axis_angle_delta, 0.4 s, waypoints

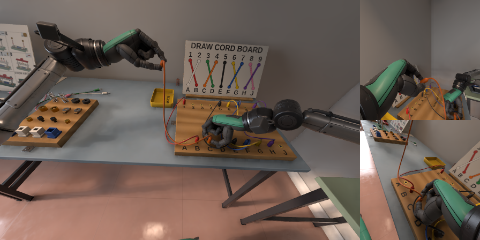R 441 -186 830, -7 32 -95, 89 45 8, 2, tips 19 34 106, 18 57 108, 7 45 63, -10 43 56, -22 42 51. L 560 -36 1053, -30 -83 -47, -50 56 -67, 1, tips 15 -35 124, 16 -58 125, 7 -45 63, -10 -42 56, -22 -42 51. Base. Camera 213 -18 1166, 71 -18 -68, -19 -98 6

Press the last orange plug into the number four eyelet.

right position: 0.0 -0.1 -1.2; rotation: -0.31 0.95 0.07 0.4; gripper: 0.0; thumb: 0.2 2.2 -1.3; index: 0.5 -2.0 -1.4; middle: 0.0 0.0 0.0; ring: 0.0 0.0 -0.1; little: 0.1 0.0 0.0
left position: 0.1 0.0 -0.1; rotation: 0.06 1.00 -0.02 0.1; gripper: 0.0; thumb: 0.1 -1.0 -0.3; index: 0.2 1.0 -0.4; middle: 0.0 0.0 0.0; ring: 0.0 0.0 0.0; little: 0.1 0.0 0.0
base: 0.0 0.0 0.0
